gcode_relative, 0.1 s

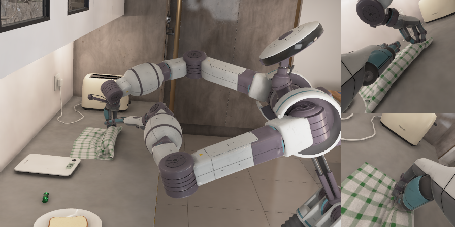R 852 -404 25, 0 0 -100, -2 -100 0, 0, tips 21 58 149, 32 68 154, 6 67 153. L 732 -185 49, 26 -21 -94, -82 47 -33, 35, tips 72 -128 92, 37 -177 119, 6 -190 126. Camera 523 1632 726, 2 -96 -28, -100 -4 7

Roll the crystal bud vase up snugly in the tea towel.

T2 G91 G1 X-2.1 Y-6.8 Z-2.6 A-1.1 B-0.4 C3.1 S35.6
